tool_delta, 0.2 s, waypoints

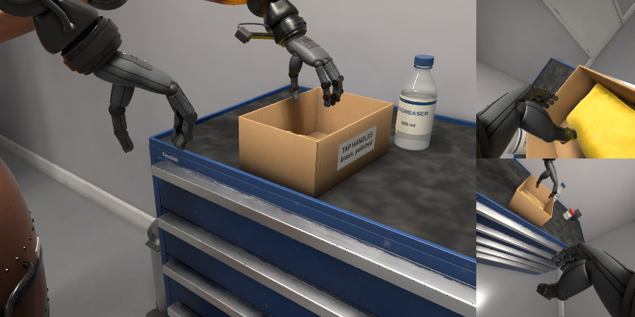R -106 211 507, 0 100 0, 95 0 32, 45, tips 13 10 104, 17 68 105, 4 68 105, -10 69 102. L 131 263 818, 7 99 -7, -70 10 70, 62, tips 13 -4 104, 18 -78 106, 3 -79 106, -10 -80 103. Camera 1293, -1 43 90, 100 2 0

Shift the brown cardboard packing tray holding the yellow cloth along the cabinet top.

R500500500500500500499t500500500i500500500m500500500r500500500 L493542484514501500492t500496500i500504500m500505500r500509499
